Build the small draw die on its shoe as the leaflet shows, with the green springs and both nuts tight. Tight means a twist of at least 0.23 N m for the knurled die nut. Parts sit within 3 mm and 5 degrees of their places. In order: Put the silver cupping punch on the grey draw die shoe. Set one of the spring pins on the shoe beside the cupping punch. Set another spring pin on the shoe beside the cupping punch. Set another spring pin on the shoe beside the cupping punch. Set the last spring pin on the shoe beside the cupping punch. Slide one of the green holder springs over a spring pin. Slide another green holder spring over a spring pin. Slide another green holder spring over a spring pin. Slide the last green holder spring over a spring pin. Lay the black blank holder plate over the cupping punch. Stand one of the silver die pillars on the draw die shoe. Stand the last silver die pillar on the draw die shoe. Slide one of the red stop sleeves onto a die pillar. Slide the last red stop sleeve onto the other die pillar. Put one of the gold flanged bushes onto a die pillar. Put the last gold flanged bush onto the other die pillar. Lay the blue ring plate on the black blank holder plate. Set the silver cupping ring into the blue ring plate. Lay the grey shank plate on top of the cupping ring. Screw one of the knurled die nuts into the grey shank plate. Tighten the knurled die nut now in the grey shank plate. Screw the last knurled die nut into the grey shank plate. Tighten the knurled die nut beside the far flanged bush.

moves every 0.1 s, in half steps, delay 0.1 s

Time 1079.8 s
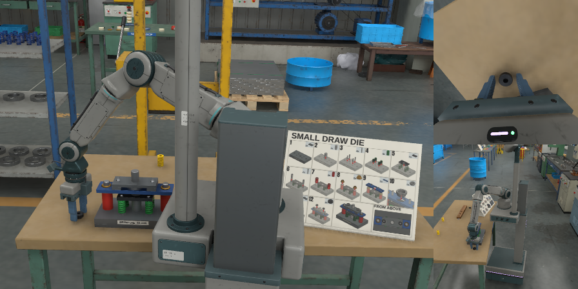C522 R393700587501600500528499596028e449577575

R500500500500500500490
R500500500500500500490
R500500500500500500490
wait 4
R500492500
R500482500
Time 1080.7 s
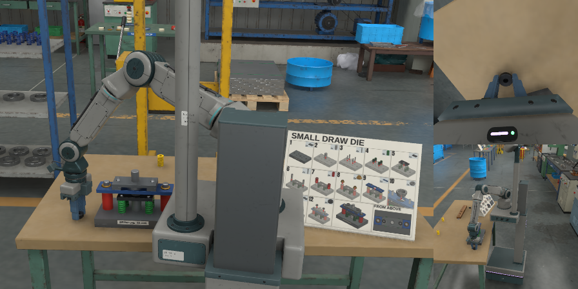C522 R393700587501600500528499596028e449577575

R500468500
R500458500
R500462500
R500476502
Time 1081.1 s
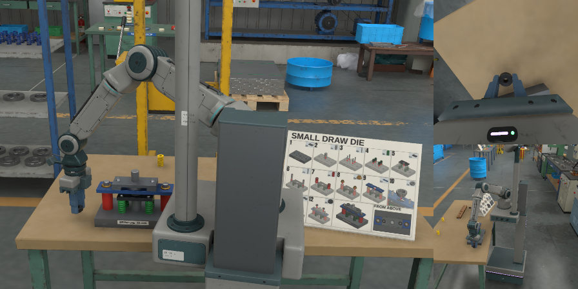C522 R392694587500600501528499596028e451573575

R500490502
hold
hold
hold
R508480499500492500500
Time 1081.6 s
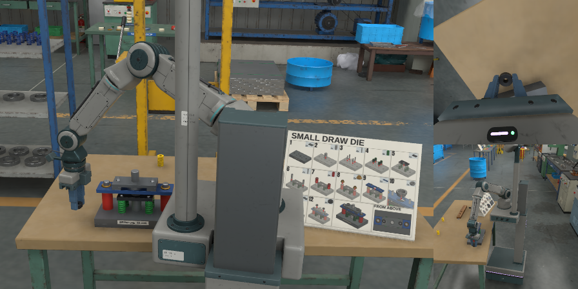C522 R392692587501600500528499596028e452571575

R516458497500480500500
R524430498500464500500
R532414499500450500500
R542412502500442500500
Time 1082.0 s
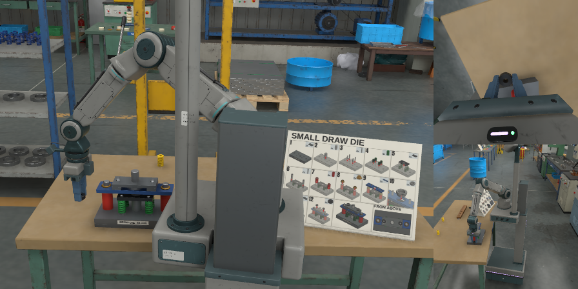C522 R396681587500600501509499600028e456565575

R552420501498438500500
R562430500498434500500
R568440502500434500500
R572454499500434498500
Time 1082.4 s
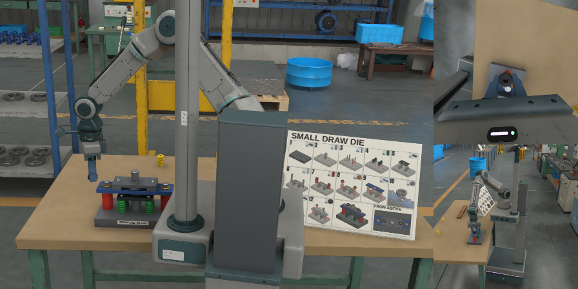C522 R410664588499600501458499591028e475548578

R570462497500434498500
R568468498500436498500
R566472498500436500500
R562476500500434500500
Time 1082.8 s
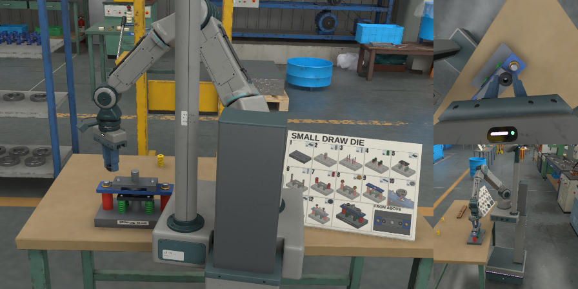C522 R423657588500600501424499565028e485542579

R560480502500434500500
R561486504500436498500
R561490504500436498500
R559496505498434500500
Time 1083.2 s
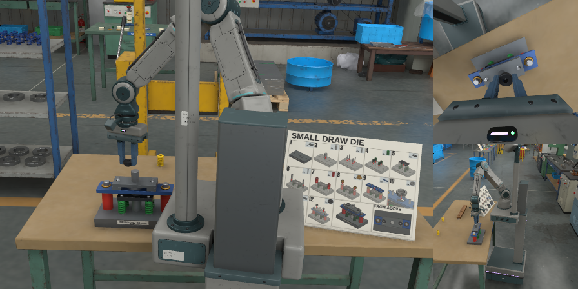C522 R437653589500600501401500517028e500536580

R557502503498434500500
R553512505500438500500
R545518506500442500500
R533524505500448500500
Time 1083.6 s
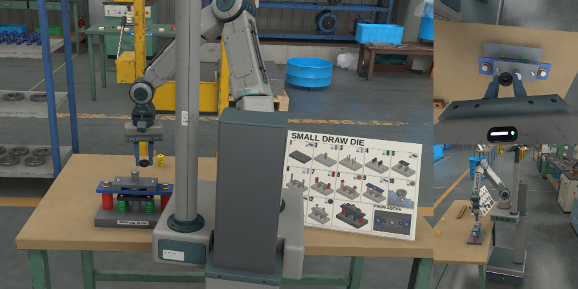C522 R447655591499600500404499471028e510536584

R522528504500456500500
R514528501500466500500
R508522501500474500500
R506518501500484500500
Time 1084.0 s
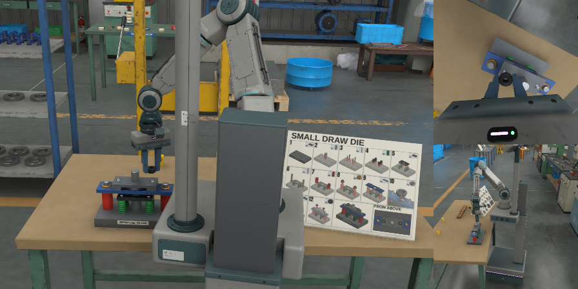C522 R450660591499600500414499449028e511539587

R504516502
hold
hold
hold
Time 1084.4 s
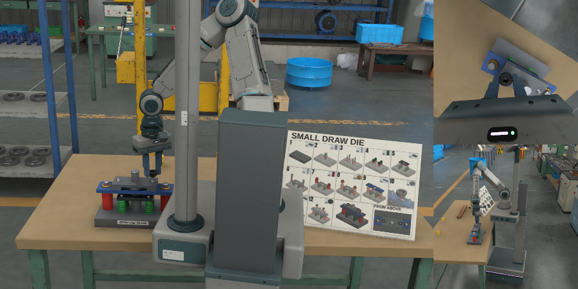C522 R451663592499600500417499445028e511541589

R502506500
R502514502
R500516502
R498512500
R500508500
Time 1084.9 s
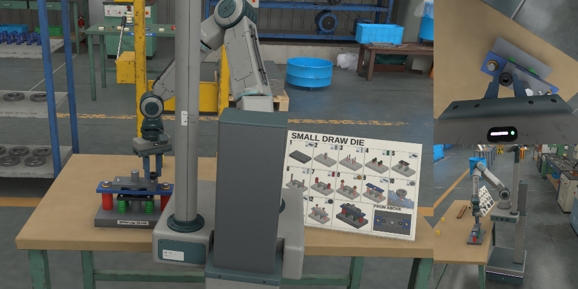C522 R451666592499600500417499445028e509542591

R500506500
R500504500
hold
hold
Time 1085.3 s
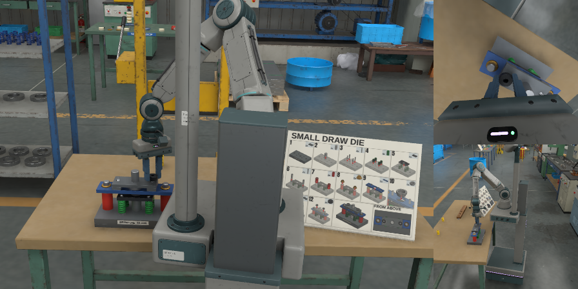C522 R451666592499600500417499445028e509543591

R500504500500548500500
R500504498500596500500
R500504500502618500500
R500504500500620500500
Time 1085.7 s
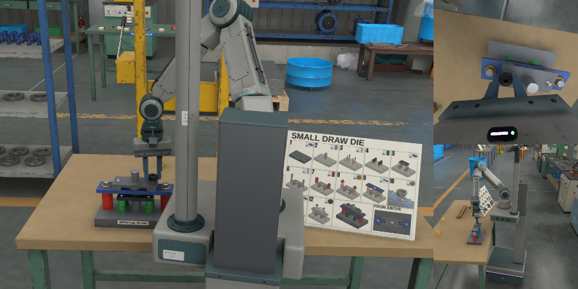C522 R451666592499600500401499485028e506541588

R500504500500622500500
R500502500500622500500
R500502500500620500500
R500502500500620500500
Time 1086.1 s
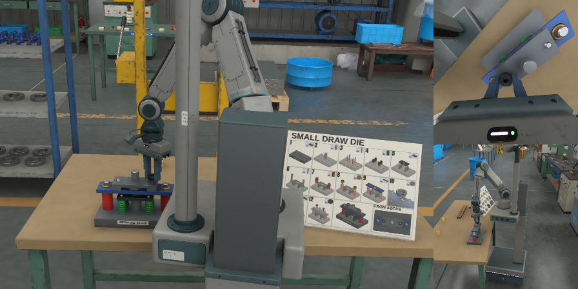C522 R452666591499600501425499567028e500536580

R502502500500620500500
R502502500500620500500
R502502500500620500500
R500502500500620500500
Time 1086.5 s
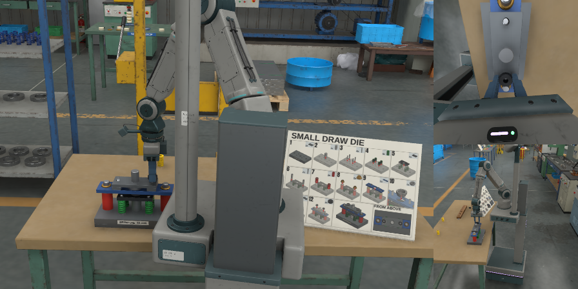C522 R452667590500600501514499599028e492534572

R500502500500620500500
R500502500500620500500
R500502500500620500500
R500502500500620500500
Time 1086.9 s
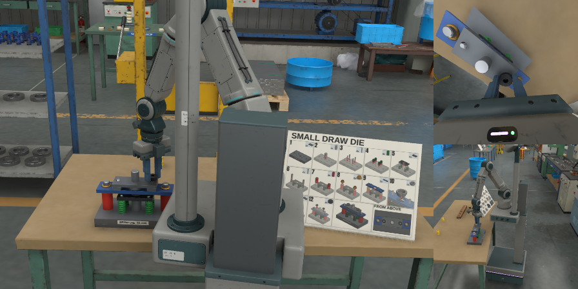C522 R451667590501600500585499552028e486533565

R500502500500620500500
R500504500500620500500
R500502500500620502500
R500502500500620500500
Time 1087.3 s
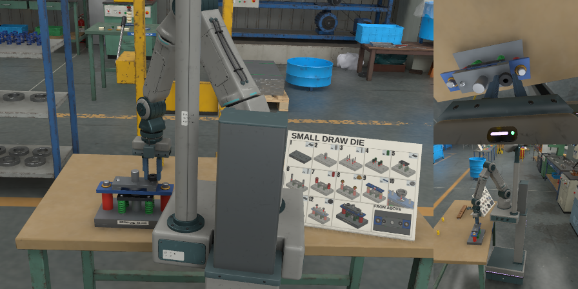C522 R450667590501600500595499468028e481533559

R500502500500618500500
R502502500500618500500
R502502500500620500500
R502502500500620500500
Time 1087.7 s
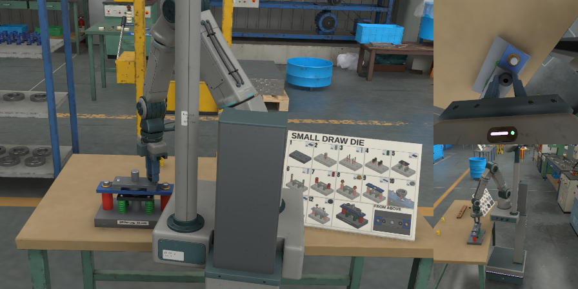C522 R450667591500600499536499407028e476534553

R502502500500620500500
R502502500500620500500
R502502500500620500500
R502504500500618500500
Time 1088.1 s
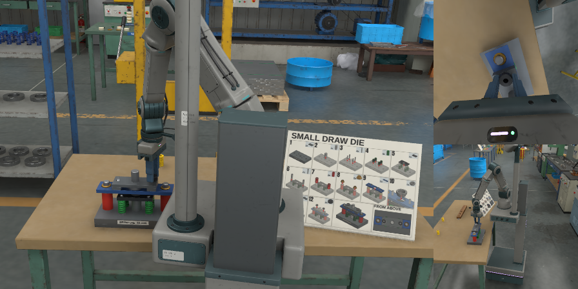C522 R450667592499600499461499408028e471535548

R502504500500618500500
R502504500500612498500e451528452
R502504500500572498500e458526460
hold
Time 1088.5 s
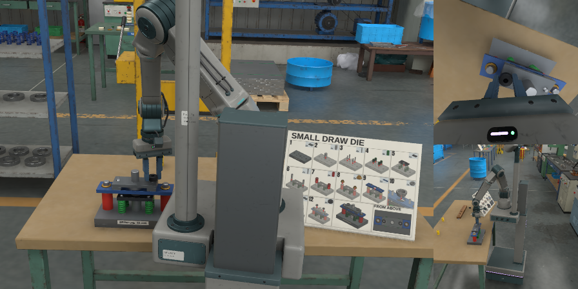C522 R451667592499600500405499468028e462540538

R502504502500504500500
hold
hold
R502504500500498500514
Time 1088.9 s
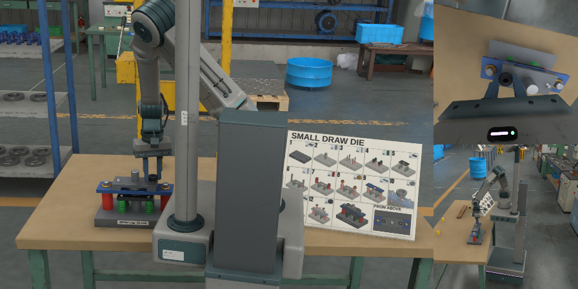C522 R451667592499600500405499470028e462540538

R502504500500498500511
hold
R500500500
R500500500500490500500
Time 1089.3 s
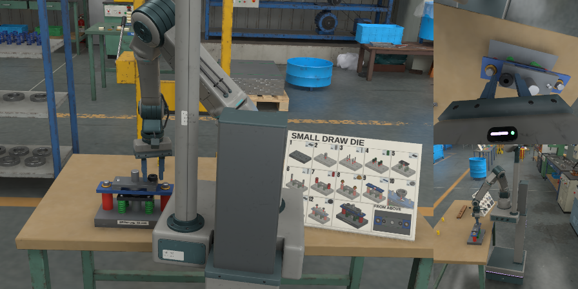C522 R452667592499600500405499470039e461540538

R500500500500450500500
R500500500500408500500
R502498500500384500500
R500498500500380500500
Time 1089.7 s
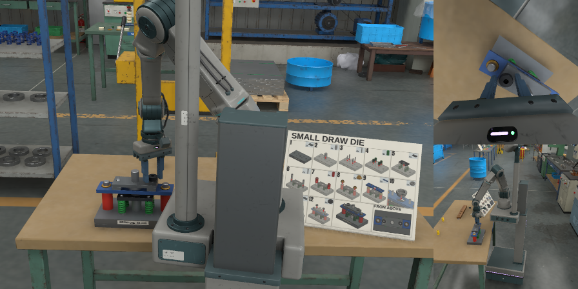C522 R451667592499600500436499423039e466537543

R500500500500380500500
R500500502500380500500
R500500502500378500500
R500498500500380500500
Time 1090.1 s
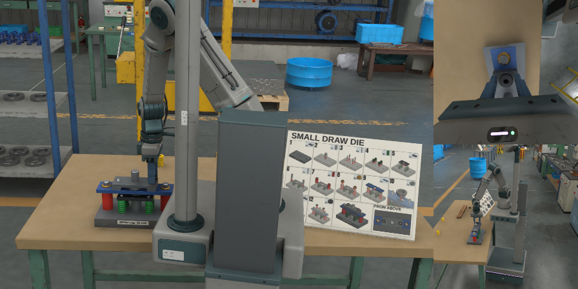C522 R450667592500600499519499402039e472535550

R500500500500380500500
R500500500500380500500
R500500500500380500500
R500500500500380500500
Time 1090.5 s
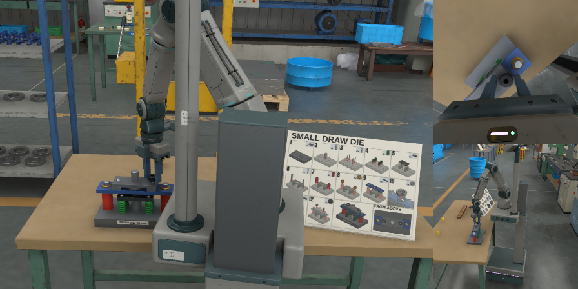C522 R450667591500600500588500452039e478533556

R502500498498380500500
R502500498498380500500
R502500500500380500500
R502498500500380500500
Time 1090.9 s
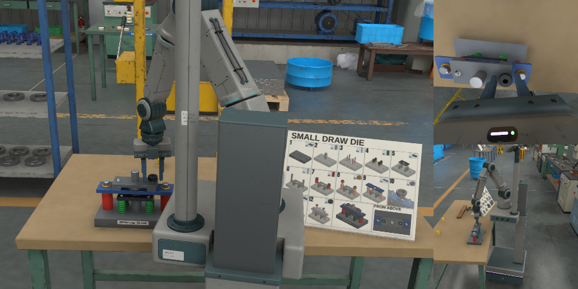C522 R451667590500600500593500538039e484533563

R500498500500380500500
R500498500500382500500
R500500500500382500500
R500502500500380500500
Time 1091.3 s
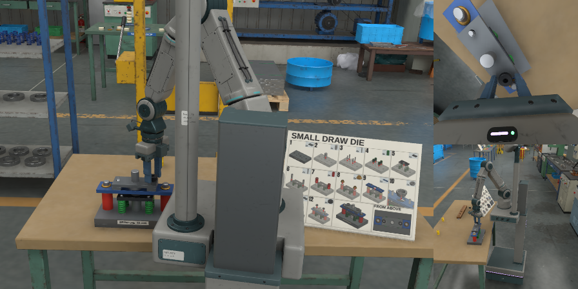C522 R452667590500600501541499591039e488533568

R500502500500380500500
R500500500500380500500e523506526
R500498500500380500500
R500500500500380500500
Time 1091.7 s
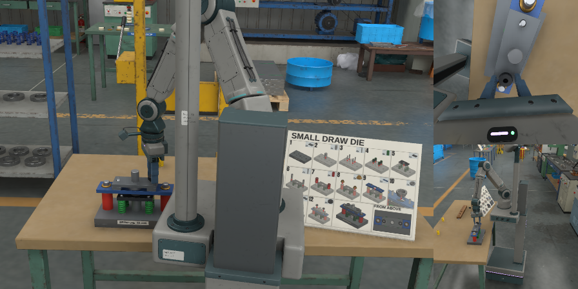C522 R452667591500600501445499584039e495535575

R502500500500380500500
R500500500500380500500
R500500500500380500500
R500502500500380500500
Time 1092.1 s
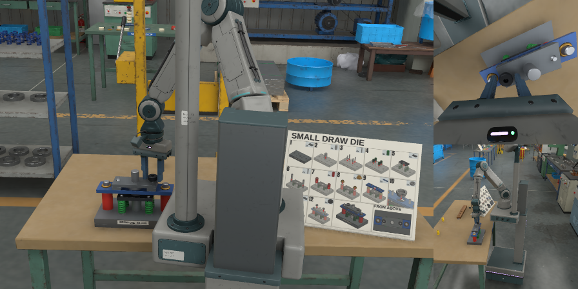C522 R452667592500600500401500511039e501538583

R502500500500380500500
R502500500500388500500
R500500500500430500500
R498500500500474500500
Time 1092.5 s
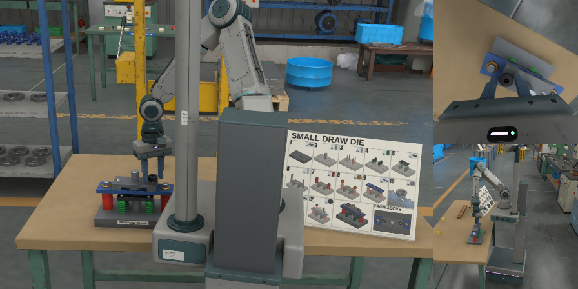C522 R451667592500600500419500441039e507542590

hold
hold
R502500500500500500461
hold
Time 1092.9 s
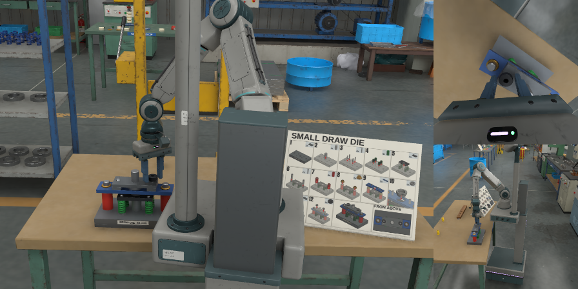C522 R451667592500600500421500439029e507542590

hold
hold
R502500502500510500500
R502500502500550500500
R502500502500594500500
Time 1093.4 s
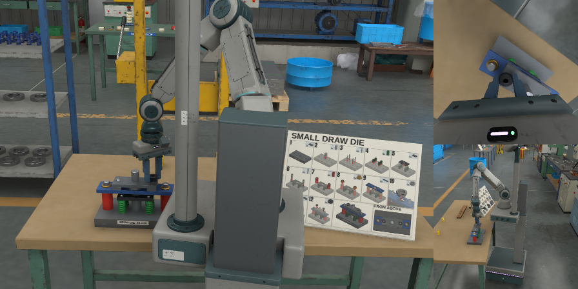C522 R451667592500600500417500444028e506541589

R502500502500616500500
R502500502500622500500
R502500502500622500500
R502500502500622500500
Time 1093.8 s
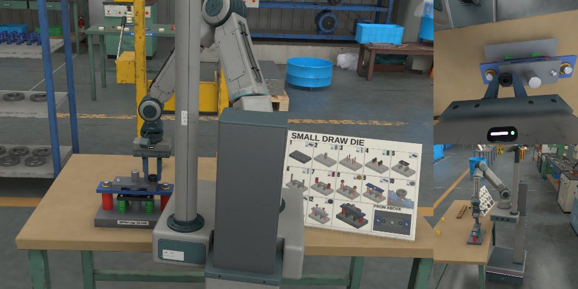C522 R452667592500600500403500524028e500537582

R502500500500622500500
R502500500500622500500
R502500500500622500500
R502500500500622500500
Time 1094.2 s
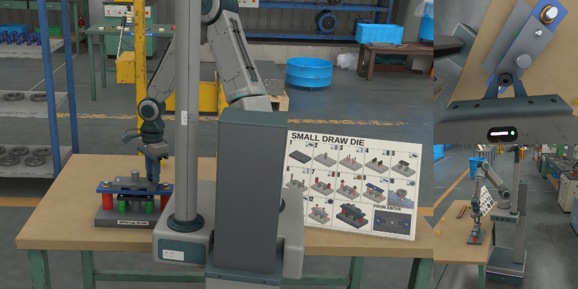C522 R452667591500600500457500590028e494534574

R502500502500620500500
R502500502500620498500
R502500502500622498500
R502500502500622500500
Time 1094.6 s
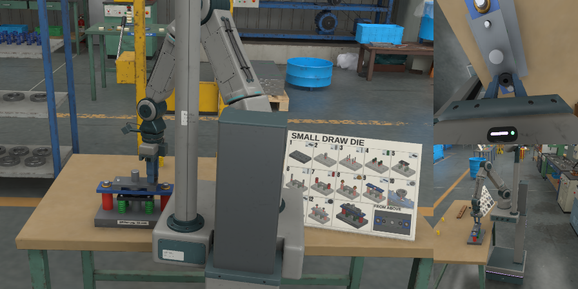C522 R452667590500600500543500590028e488533568

R502500502502620500500
R502500502500620498500
R502500502500620500500
R502500502500620500500
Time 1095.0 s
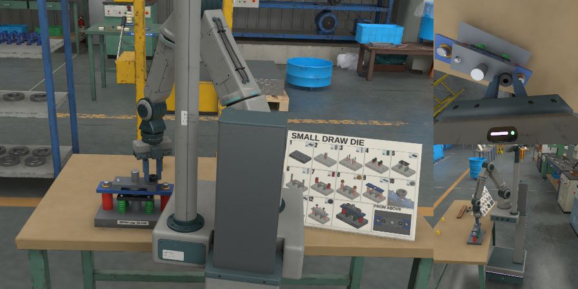C522 R451667590500600500594500535028e484533563

R502500502500622498500
R502500502500622498500
R502500502500620500500
R502500502502620500500
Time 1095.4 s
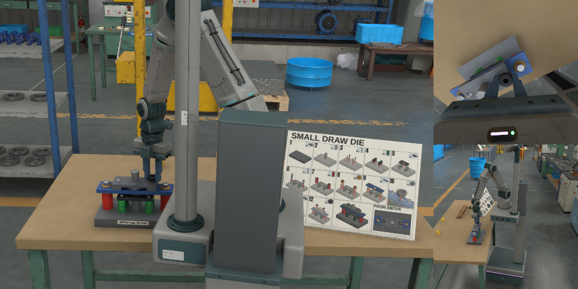C522 R450667591500600499580500440028e477533556

R502500502500620498500
R502500502500620498500
R502500502500620498500e464512459
R502500500500622500500
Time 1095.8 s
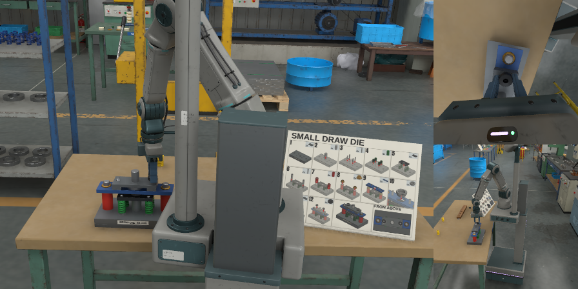C522 R450667592500600499505499400028e470535548

R502500502500622500500
R502500502500620498500
R502500502500620498500
R502500502500612500500e462524457
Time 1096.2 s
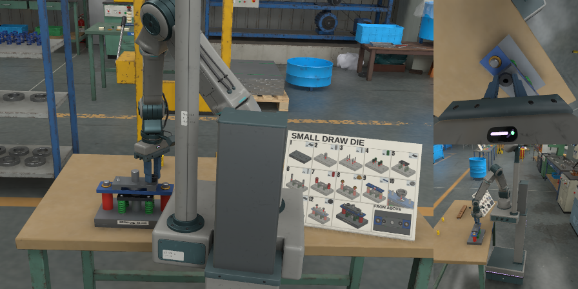C522 R451668592499600499426499433028e463539541

R500500502500572500500
hold
hold
hold
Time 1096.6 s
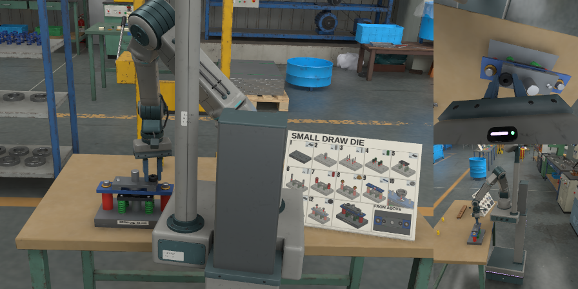C522 R451668592499600500404499471028e460541537

R500500502502500500515
R500500502502500500510
hold
hold
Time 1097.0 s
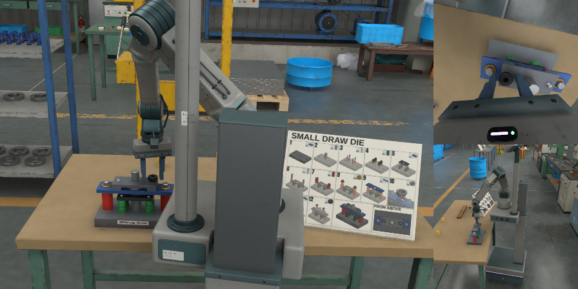C522 R451667592499600500404499471038e460541537

R502500500500472500500
R502500500500426500500
R502500500498392500500
R500500498500380500500
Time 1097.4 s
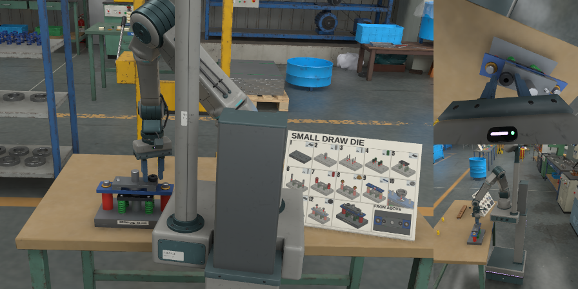C522 R451668592499600500420500440038e464539541

R500500498500378500500
R500500498500378500500
R500500500500380500500
R502500500500380500500
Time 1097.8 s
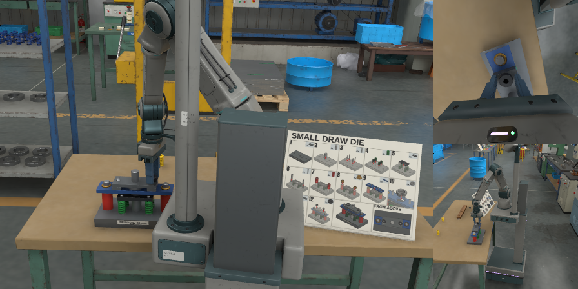C522 R450668592500600500496500400038e470536548

R502500500500380500500
R500498500500380500500
R500498500500380500500
R500500500500380500500
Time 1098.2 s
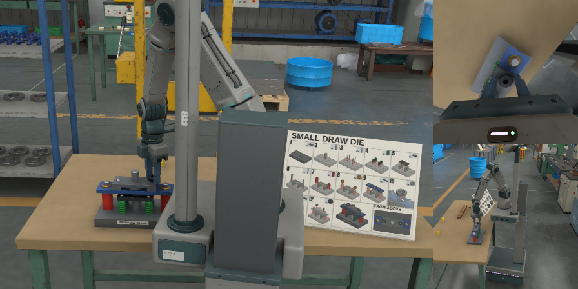C522 R450668591500600500575500434038e476534555

R502500500498380500500
R500500500498380500500
R500498500500380500500
R500498498500380500500
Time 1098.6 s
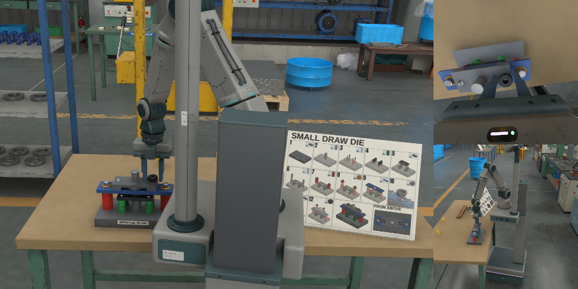C522 R450668590500600500599500516038e482533562

R502500500500380500500
R502500502500380500500
R502500500500380500500
R500500500500380500500
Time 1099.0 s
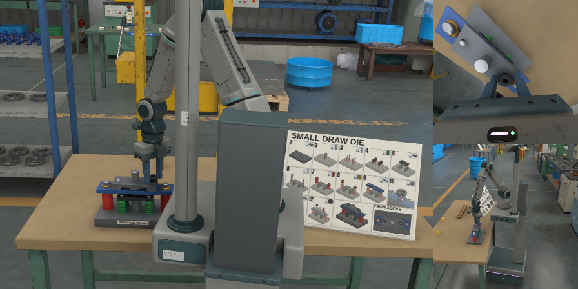C522 R452668590500600500550500587038e488533568

R500500500500380500500
R498500500500380500500
R500500498500380500500e523506526
R500500498500380500500
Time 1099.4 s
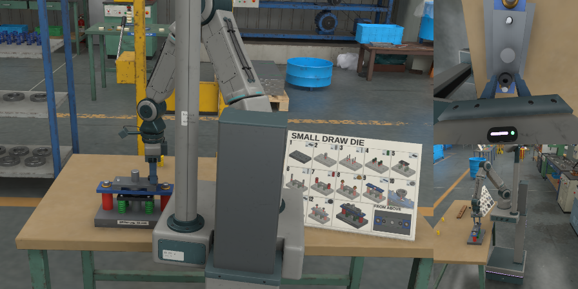C522 R452668591500600500475500597038e492534573

R502500498500380500500
R502500500500380500500
R502500500500380500500
R500502500500378500500
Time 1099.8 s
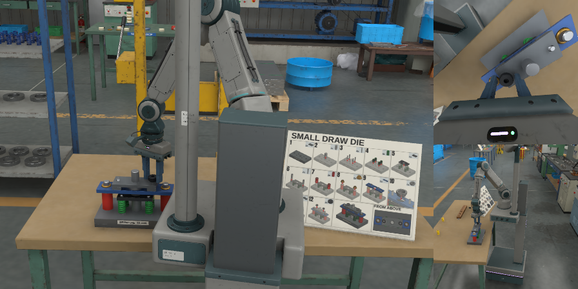C522 R452668591500600500405500532038e499537581

R500502502500378500500
R500500502500380500500
R500498500500408500500
R500500500500454500500
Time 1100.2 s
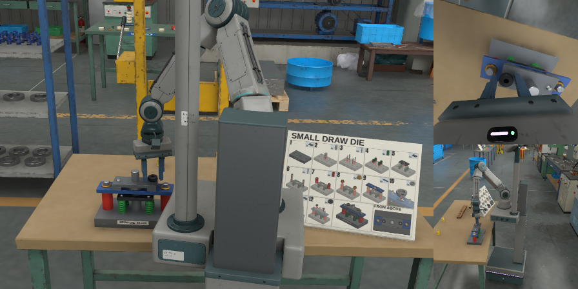C522 R451668592500600500410500456038e505540587

hold
R500500500
hold
R500500500498500500461
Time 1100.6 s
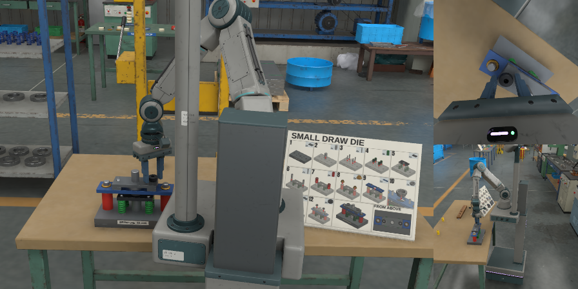C522 R451668592500600500421500439038e506542589

hold
hold
hold
R500500500500526502500
